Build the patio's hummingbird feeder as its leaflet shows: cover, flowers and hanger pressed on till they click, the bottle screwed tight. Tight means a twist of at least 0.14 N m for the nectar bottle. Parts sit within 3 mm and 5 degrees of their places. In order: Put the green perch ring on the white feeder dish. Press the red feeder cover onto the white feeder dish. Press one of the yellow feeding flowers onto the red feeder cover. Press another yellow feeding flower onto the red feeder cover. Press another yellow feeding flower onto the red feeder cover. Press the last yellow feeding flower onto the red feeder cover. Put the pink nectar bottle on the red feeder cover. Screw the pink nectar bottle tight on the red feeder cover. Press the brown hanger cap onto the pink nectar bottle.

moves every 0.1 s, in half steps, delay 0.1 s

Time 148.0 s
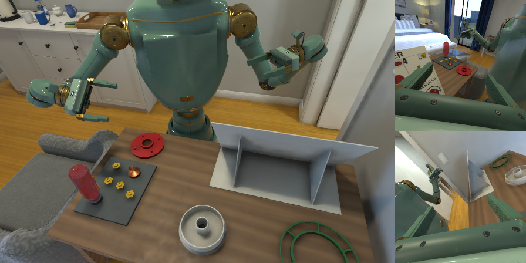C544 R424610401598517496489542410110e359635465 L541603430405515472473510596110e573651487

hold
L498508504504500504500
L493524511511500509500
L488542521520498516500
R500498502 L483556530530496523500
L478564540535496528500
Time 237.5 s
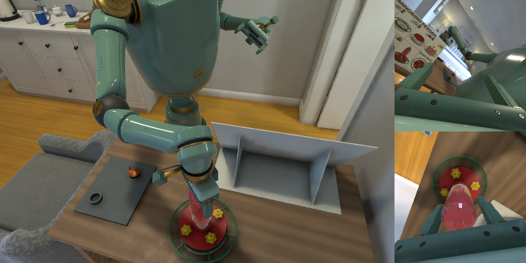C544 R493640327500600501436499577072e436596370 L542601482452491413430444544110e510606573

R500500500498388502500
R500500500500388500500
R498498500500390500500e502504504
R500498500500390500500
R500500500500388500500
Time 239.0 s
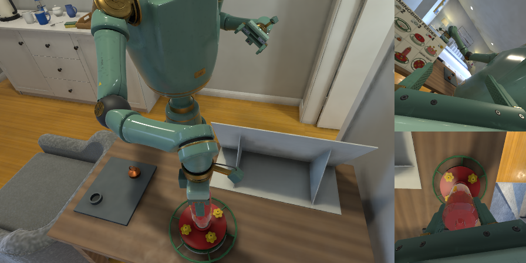C544 R493640327500600500499500400055e436596370 L542601482452491413430444544110e510606573

R500504502498546500500
R500506502498586498500
R500506502498604500500e502508504
R500506502498608500500
R500506502498608500500
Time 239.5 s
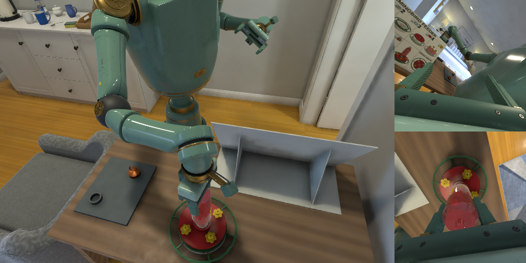C544 R493640327499600501439500421055e437597370 L542601482452491413430444544110e510606573

R500506502498608500500
R500506502498610500500
R500506502498610500500e501506506
R500506502498608500500
R500506502498608502500
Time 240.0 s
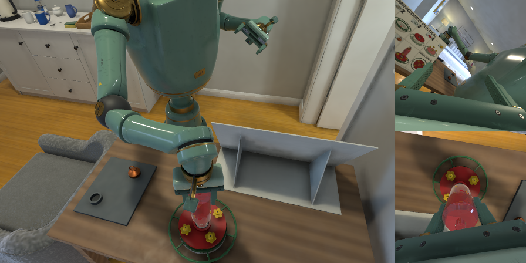C544 R493640327500600501401500511055e437596370 L542601482452491413430444544110e510605573

R500506502498608502500
R500506502498608502500
R500506502498610502500
R500506502498610502500
R500506502498606502500e502508504
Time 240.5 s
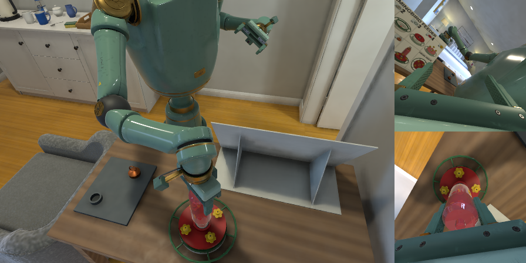C544 R493640327501600501458499591055e436596370 L542601482452491413430444544110e510605573

R500506502500608502500
R500506502500610502500
R500506502500610500500
R500506502500608500500
R502506502500608500500e504506504
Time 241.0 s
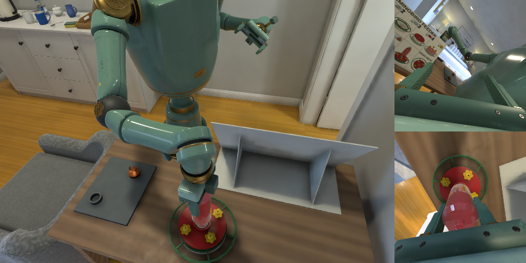C544 R493640327501600500556499583055e436597370 L542601482452491413430444544110e510606573

R502506502500608500500
R502506502500608500500
R500506502500610500500
R500506502500602500500
R500506502500562500500
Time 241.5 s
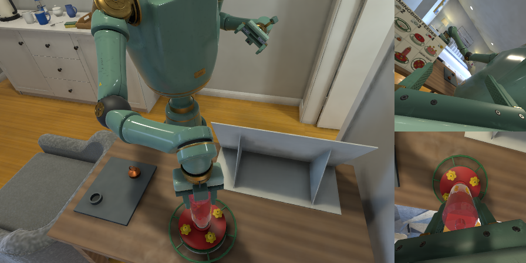C544 R493640327500600500600500495055e436597370 L542601482452491413430444544110e510606573

R500506502500522500500
hold
hold
R502502502500500500517
R502500502500492500500
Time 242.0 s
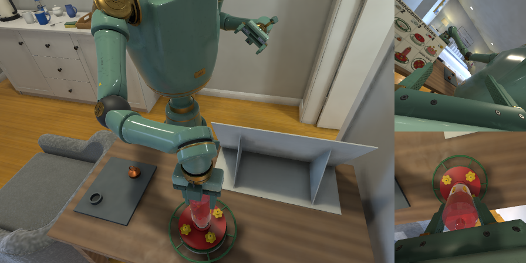C544 R493640327500600500597500477055e436597370 L542601482452491413430444544110e510606573

R500500502500452500500e504504504
R498498500500410500500
R500498500500390500500
R500498500500386500500
R500500500500386500500
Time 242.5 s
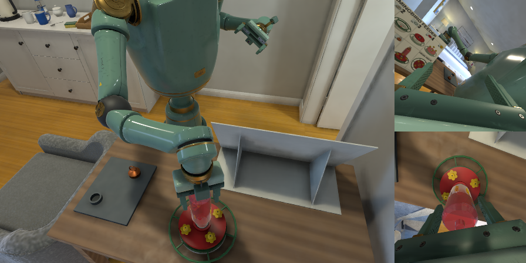C544 R493640327501600500590499545072e436597371 L542601482452491413430444544110e510605573

R500500500500384502500e504504502
R500498500500384502500
R500500500500386500500
R498500500500388500500
R498500502500388500500
